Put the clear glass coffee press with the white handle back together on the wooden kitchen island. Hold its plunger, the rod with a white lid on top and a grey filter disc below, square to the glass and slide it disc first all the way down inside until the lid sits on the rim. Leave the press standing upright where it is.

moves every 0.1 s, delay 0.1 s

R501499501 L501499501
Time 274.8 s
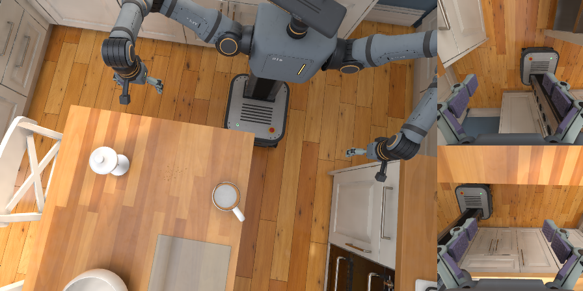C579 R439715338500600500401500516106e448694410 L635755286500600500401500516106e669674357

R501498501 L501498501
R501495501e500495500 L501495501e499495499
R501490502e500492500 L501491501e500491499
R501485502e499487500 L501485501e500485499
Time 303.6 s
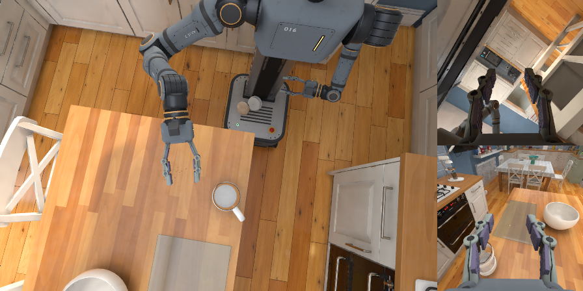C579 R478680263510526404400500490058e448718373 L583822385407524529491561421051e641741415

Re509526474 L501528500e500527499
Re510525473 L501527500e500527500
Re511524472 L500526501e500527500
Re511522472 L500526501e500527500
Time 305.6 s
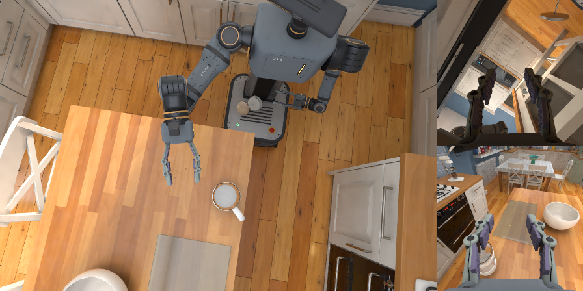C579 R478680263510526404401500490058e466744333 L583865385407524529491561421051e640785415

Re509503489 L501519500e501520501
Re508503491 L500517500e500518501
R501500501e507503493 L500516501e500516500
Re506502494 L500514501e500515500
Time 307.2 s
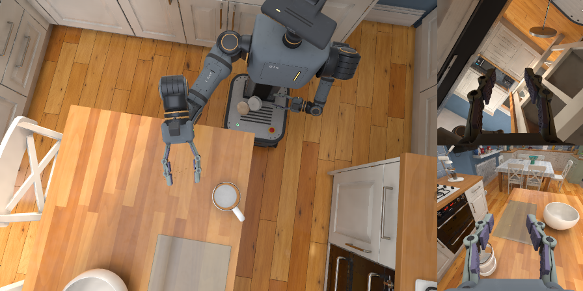C579 R478680263509526404400500490058e473746327 L583878385407524529491561421051e641799416

Re501500499 L500504501e500505500
Re503500498 L500508500e500508500
Re504500497 L500510500e500512500
R501498502e505499497 L500513500e500514500
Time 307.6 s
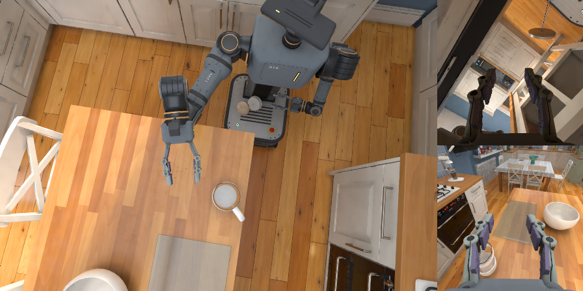C579 R478680263510526404400500490058e473746326 L583881385407524529491561421051e641802416

Re506499497 L500515500e500516500
Re507500496 L500518501e500519500
Re508500497 L501520501e500521500
Re508500497 L501522501e500523500
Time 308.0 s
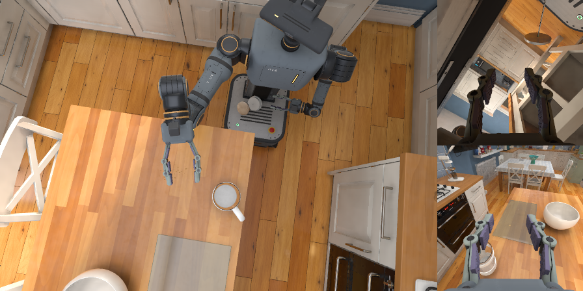C579 R478680263510526404401500490058e475746325 L583886385407524529491561421051e641806416

Re509499498 L501524500e500524500
R501498501e509500499 L500526500e500526500
Re509499500 L500527500e500527500
Re509500502 L500527500e499528500
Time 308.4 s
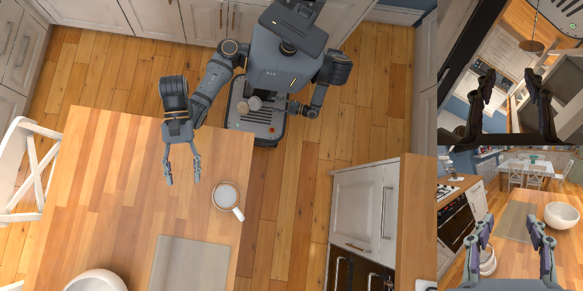C579 R478680263510526404401500490058e478745325 L583894385407524529491561421051e641814416

Re509500503 L500528500e500528499
Re508500504 L500528501e499528499
Re508500505 L500528501e499527499
Re508500506 L500527501e499527499
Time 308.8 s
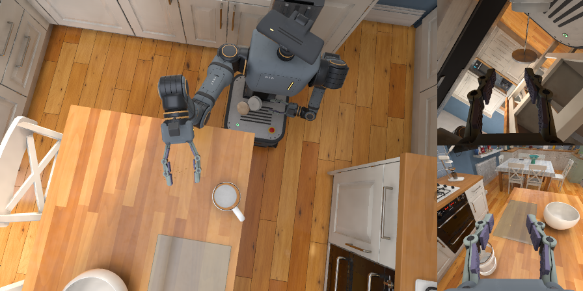C579 R478680263510526404401500490058e481745325 L583904385407523529491561421051e641823415

Re508500507 L500526500e500526499
R500499502e508499508 L500525500e500526500
Re508499510 L500524500e501525501
Re508499512 L500522500e502524503
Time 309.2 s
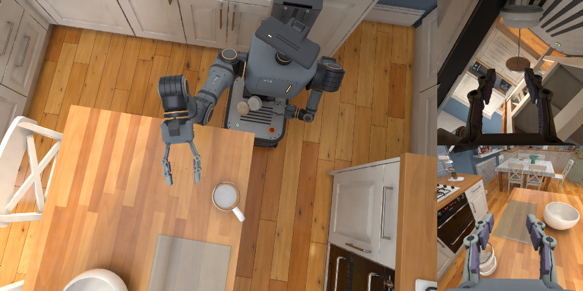C579 R478680263510526404401500490058e484744328 L583913385407523529491561421051e640832415

Re507499512 L501519501e502522503
Re506499511 L501517501e502518502
R501499502e505499509 L501514501e501515500
R501500501e504500507 L500512500e500512500
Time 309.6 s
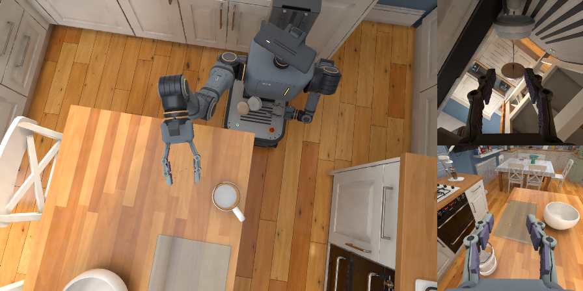C579 R478680263510526404401500490058e486743332 L583919385407524529491561421051e641840416

Re503501505 L500509500e500509500
L500506500
hold
hold
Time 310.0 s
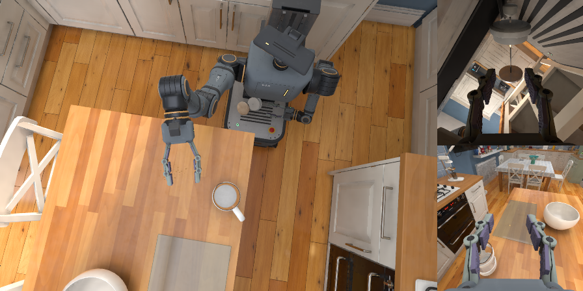C579 R478680263510526404400500490058e487743334 L583922385407524529491561421051e641844416

hold
L500500500500500500497
L499500501
L498501501500500500494
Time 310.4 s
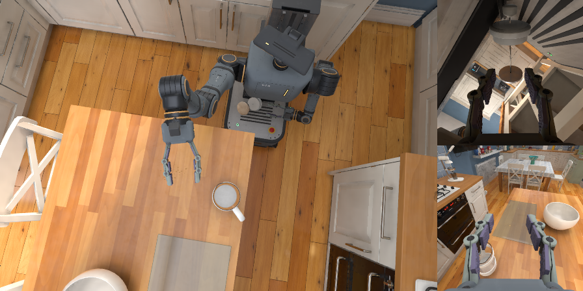C579 R478680263509526404400500490058e487743334 L583923385407524529491561421048e641844416

L496501502
L494502502499500500497
L491502503
L489503504500500500497
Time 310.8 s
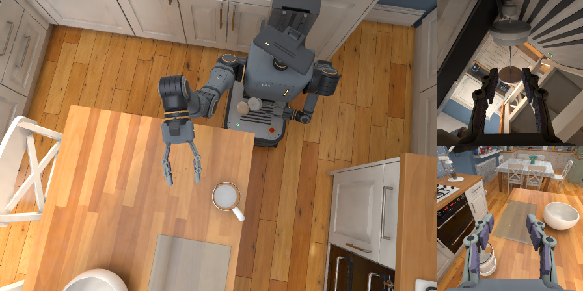C579 R478680263509526404400500490058e487743334 L582923385407524529491560421042e640844416

L487503505500500500500
L485503505
L484504506
L483505506500500500495
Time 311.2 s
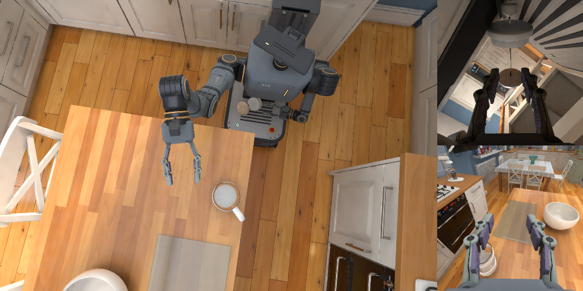C579 R478680263509526404400500490058e487743334 L577924387407524529491560421039e636845417

L481505507
L480504506500500500496
L480505507
L480505507
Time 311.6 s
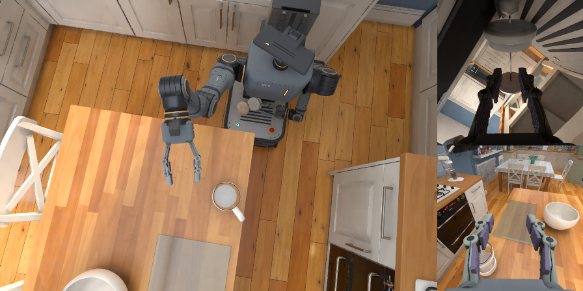C579 R478680263509526404400500490058e487743334 L571926389407523529491561421030e631845417

L481505507
L481505507499500500496
L482505506
L482505506
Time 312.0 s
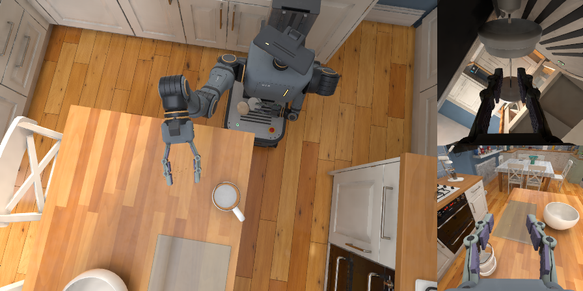C579 R478680263509526404400500490058e487743334 L563928391407524529491560421026e624846418

L482504505
L483505506
L485504505
L487504504
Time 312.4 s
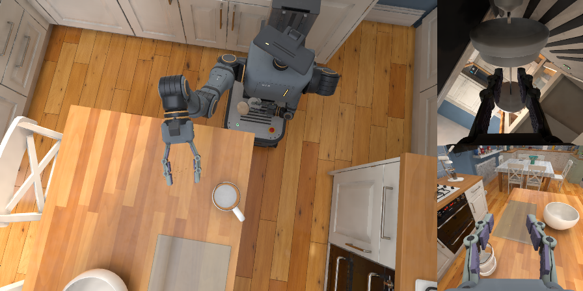C579 R478680263509526404400500490058e487743334 L558930393407523529491560421026e620847417

L489503503
L491503503
hold
L496500502
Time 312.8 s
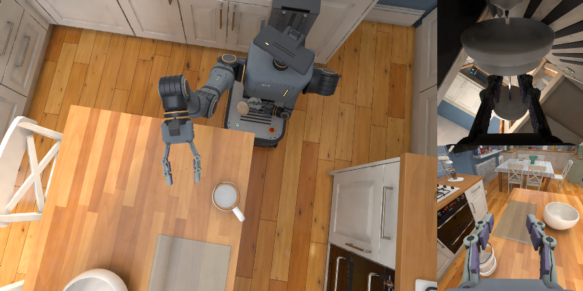C579 R478680263509526404400500490058e487743334 L554931394407524529491560421026e616847416

hold
hold
hold
hold
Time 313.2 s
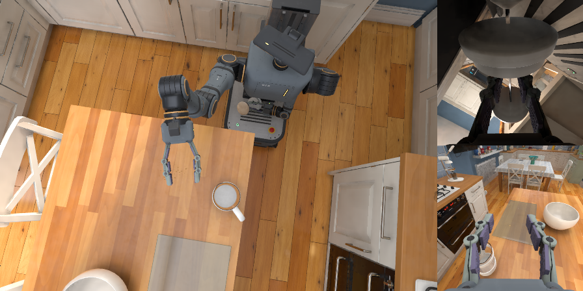C579 R478680263509526404400500490058e487743334 L553931394407524529491560421026e616847417

L501500500500500500494
hold
hold
hold
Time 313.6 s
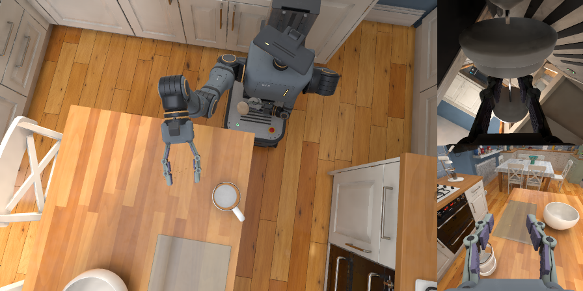C579 R478680263509526404400500490058e487743334 L553931394407524529491560421023e616847417

hold
hold
L500499501500500500495
hold
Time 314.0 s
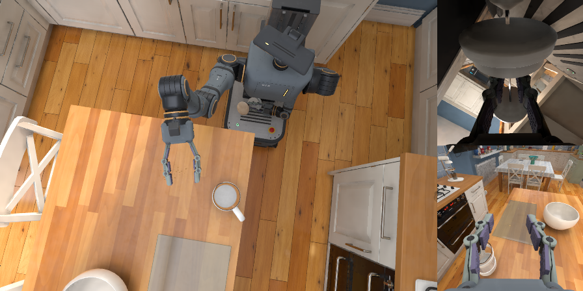C579 R478680263509526404400500490058e487743334 L553931394407524529491560421018e616847417

hold
L500500500
L500500500500500500495
hold
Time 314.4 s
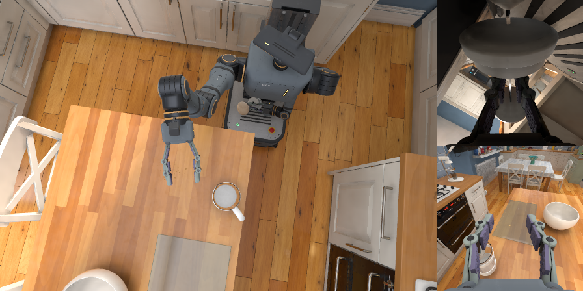C579 R478680263509526404400500490058e487743334 L553931394407524529491560421010e616847417

hold
hold
L500499500500500500490
hold
